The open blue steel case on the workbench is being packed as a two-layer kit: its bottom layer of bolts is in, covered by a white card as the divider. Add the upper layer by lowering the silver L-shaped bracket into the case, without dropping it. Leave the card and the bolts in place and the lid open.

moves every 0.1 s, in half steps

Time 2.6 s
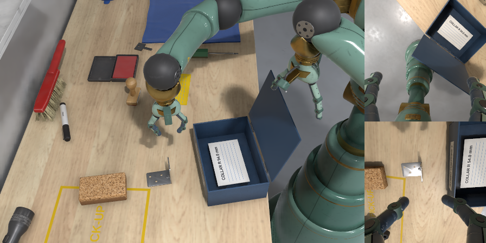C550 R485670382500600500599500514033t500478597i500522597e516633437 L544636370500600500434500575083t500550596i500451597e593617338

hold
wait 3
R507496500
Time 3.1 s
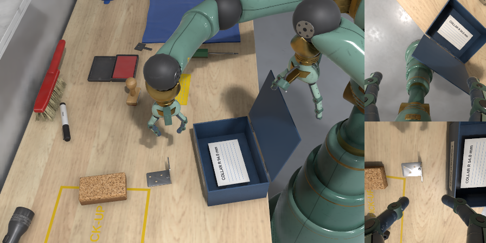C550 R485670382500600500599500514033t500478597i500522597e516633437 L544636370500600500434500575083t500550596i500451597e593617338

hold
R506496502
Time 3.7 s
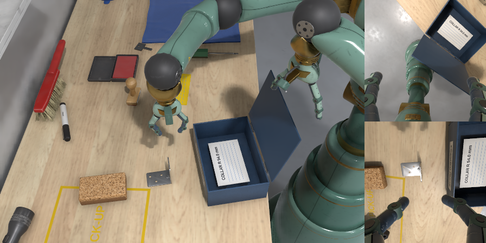C550 R485670382500600500599500514033t500478597i500522597e516633437 L544636370500600500434500575083t500550596i500451597e593617338

R500518500
R501528498
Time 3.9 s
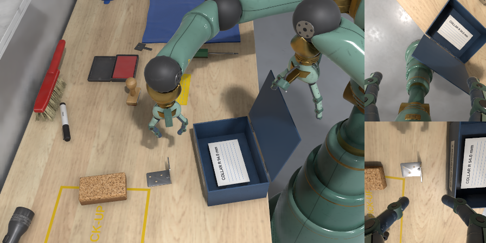C550 R485672382500600500599500514033t500478597i500522597e516634437 L544636370500600500434500575083t500550596i500451597e593617338

R501536498
R499540497
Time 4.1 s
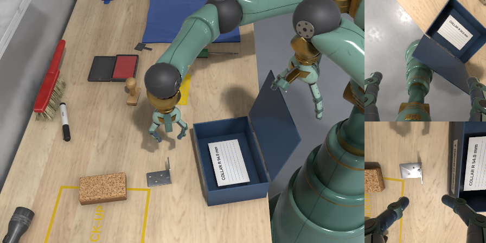C550 R485675381500600500599500514033t500478597i500522597e517635436 L544636370500600500434500575083t500550596i500451597e593617338

R498542499
R500542500
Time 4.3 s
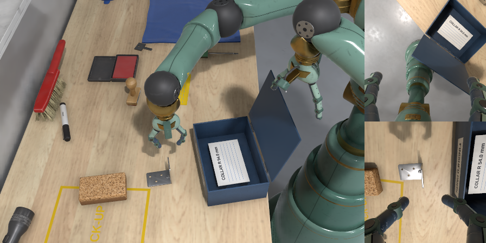C550 R484681381500600500599500514033t500478597i500522597e517638435 L544636370500600500434500575083t500550596i500451597e593617338

R500542500
R501542498
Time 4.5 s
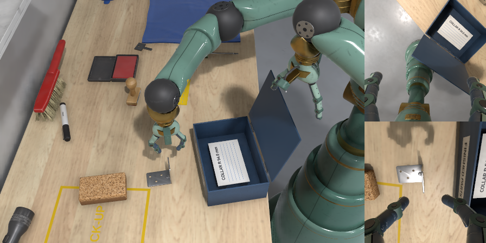C550 R484686381500600500599500514033t500478597i500522597e518640435 L544636370500600500434500575083t500550596i500451597e593617338

R504542498
R504538501
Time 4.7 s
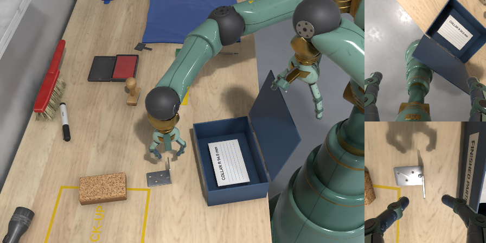C550 R483691381500600500599500514033t500478597i500522597e518642434 L544636370500600500434500575083t500550596i500451597e593617338

R505534503
R506530502
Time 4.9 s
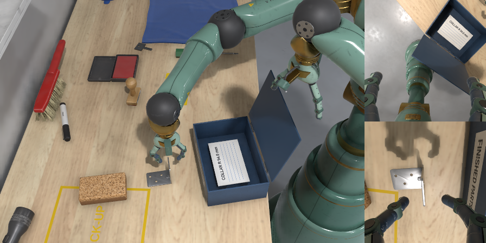C550 R484695381500600500599500514033t500478597i500522597e519644433 L544636370500600500434500575083t500550596i500451597e593617338

R504526501
R503522499
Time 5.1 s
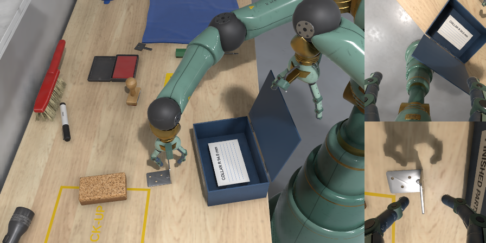C550 R484698381500600500599500514033t500478597i500522597e519645433 L544636370500600500434500575083t500550596i500451597e593617338

R504516501
R504510501
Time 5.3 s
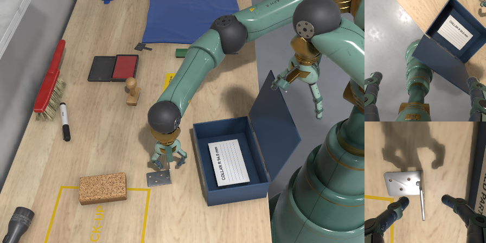C550 R484701381500600500599500514033t500478597i500522597e520646432 L544636370500600500434500575083t500550596i500451597e593617338

hold
hold
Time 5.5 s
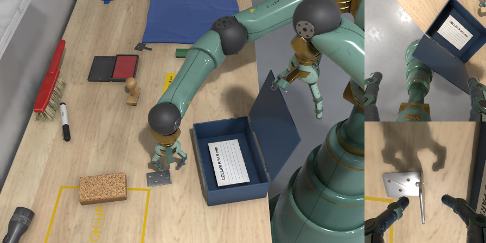C550 R484702381500600500599500514033t500478597i500522597e520647432 L544636370500600500434500575083t500550596i500451597e593617338

hold
R500500500t500505499i500493499
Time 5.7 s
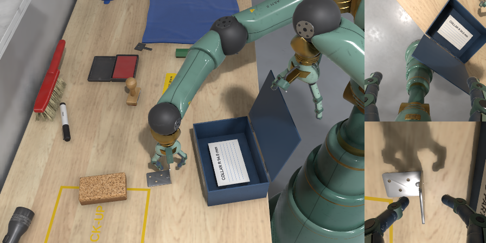C550 R483702381500600500599500514033t500478597i500522597e520647432 L544636370500600500434500575083t500550596i500451597e593617338

R497504501t500515495i500478493
Rt500505500i500495500
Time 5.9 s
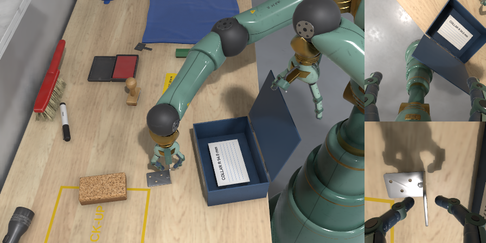C550 R483702381500600500599500514013t500487594i500510594e520647430 L544636370500600500434500575083t500550596i500451597e593617338

R503500502t500503501i500497501
Rt500500502i500501503
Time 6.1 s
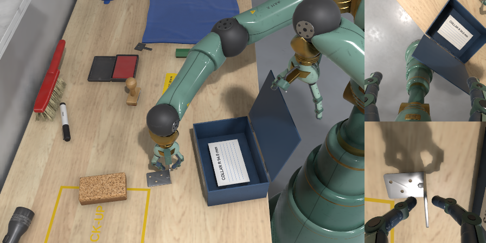C550 R483703381500600500599500514015t500486596i500512596e520647430 L544636370500600500434500575083t500550596i500451597e593617338

Rt500503501i500498501
Rt500504500i500496500
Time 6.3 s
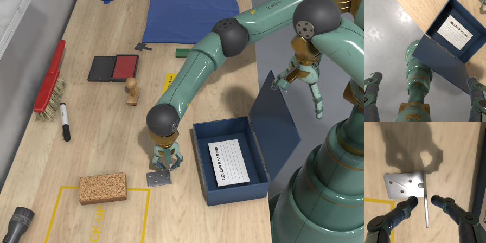C550 R483703381500600500599500514012t500488596i500510597e520647430 L544636370500600500434500575083t500550596i500451597e593617338

Rt500505500i500495500
Rt500505500
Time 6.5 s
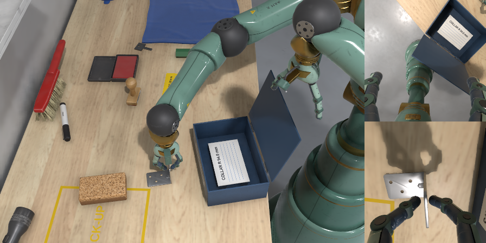C550 R483703381500600500599500514006t500491596i500508597e520647430 L544636370500600500434500575083t500550596i500451597e593617338

Rt500505500i500495500
Rt500505500i500495500
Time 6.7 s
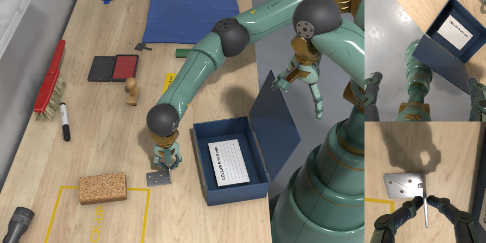C550 R483703381500600500599500514001t500494596i500506597e520647430 L544636370500600500434500575083t500550596i500451597e593617338

Rt500505500i500495500
Rt500511494i500483490
Rt500523481i500468469
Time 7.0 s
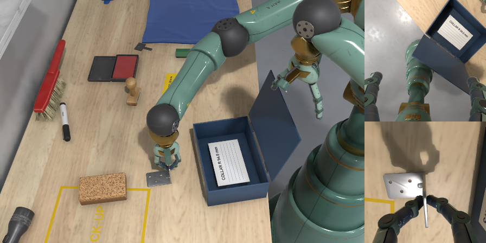C550 R483703381500600500599500514000t500495597i500505597e520647430 L544636370500600500434500575083t500550596i500451597e593617338

Rt500530466i500464446
hold
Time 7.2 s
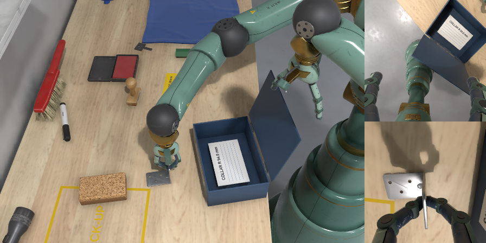C550 R483703381500600500599500514000t500497595i500503596e520647430 L544636370500600500434500575083t500550596i500451597e593617338

R504496501t500530468i500465447
R503492502t500528471
